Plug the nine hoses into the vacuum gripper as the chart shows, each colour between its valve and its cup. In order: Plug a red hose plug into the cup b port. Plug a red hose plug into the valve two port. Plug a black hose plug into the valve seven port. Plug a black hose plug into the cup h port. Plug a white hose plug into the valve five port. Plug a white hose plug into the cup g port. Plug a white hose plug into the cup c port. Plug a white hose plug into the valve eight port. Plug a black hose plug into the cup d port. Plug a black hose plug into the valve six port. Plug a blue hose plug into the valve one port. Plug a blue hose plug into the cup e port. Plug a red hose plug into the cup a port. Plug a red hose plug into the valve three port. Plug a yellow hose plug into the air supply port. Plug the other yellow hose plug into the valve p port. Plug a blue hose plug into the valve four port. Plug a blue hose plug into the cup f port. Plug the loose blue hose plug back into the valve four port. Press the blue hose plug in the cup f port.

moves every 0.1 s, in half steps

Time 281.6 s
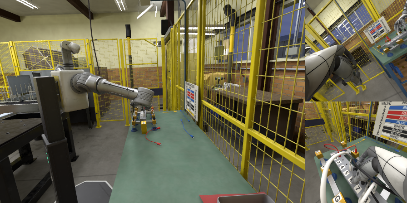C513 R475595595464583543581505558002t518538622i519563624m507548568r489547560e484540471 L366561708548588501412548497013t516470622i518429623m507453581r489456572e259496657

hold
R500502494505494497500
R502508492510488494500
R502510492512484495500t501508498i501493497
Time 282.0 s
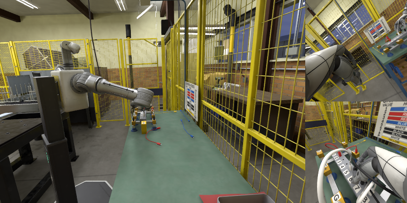C513 R475596595464583544579501562002t518538622i519563624m507548568r489547560e483541469 L366561708548588501412548497013t516470622i518429623m507453581r489456572e259496657

R502510492511486497500t501508498
R501510494507490498500t501507498i501494497
R501512496t501507498
R500512498502500500500t501507498
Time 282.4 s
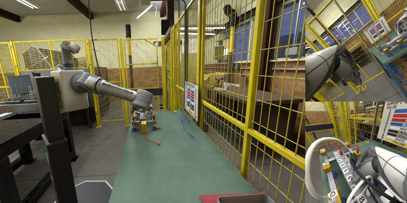C513 R475598594463581545574497568002t518538622i519563624m507548568r489547560e482543467 L366561708548588501412548497013t516470622i518429623m507453581r489456572e259496657

R500510498t501507498
R500510498i501493497
R499508498t501507498
R499506498t501508497i501492497
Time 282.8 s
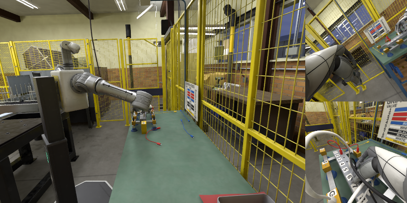C513 R475600594463581545574496567002t518538622i519563624m507548568r489547560e482545467 L366561708548588501412548497013t516470622i518429623m507453581r489456572e259496657

Rt501510497i502491496
Rt501511496i502490495
Rt501512496i502488495
Rt501514495i502487494
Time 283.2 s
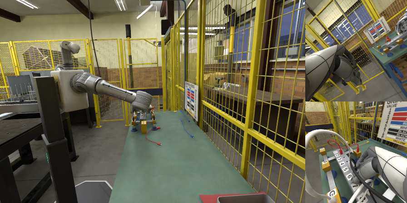C513 R475600594463581545574496567001t518538622i519563623m507548568r489547560e482545467 L366561708548588501412548497013t516470622i518429623m507453581r489456572e259496657

Rt502517493i503485492
R500506498t502522491i504480489
R500508498t503523490i504480488e501502504
R502512499t502523490e502500507
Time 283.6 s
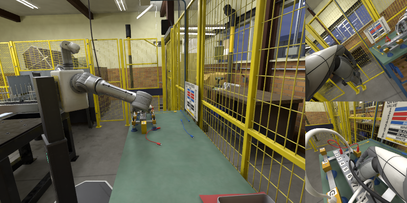C513 R475600594463581545574496567001t518538622i519562623m507548568r489547560e482545467 L366561708548588501412548497013t516470622i518429623m507453581r489456572e259496657

R502516499t503523490e500506506
R502516499t502523490e497512503
R502516499t502523490
Rt502523490
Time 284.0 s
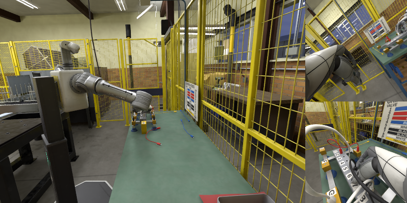C513 R475601594463581546574496567001t518537622i519561622m507548568r489547560e482545467 L366561708548588501412548497013t516470622i518429623m507453581r489456572e259496657

Rt502523490
Rt502523491
Rt502523491
Rt503523491
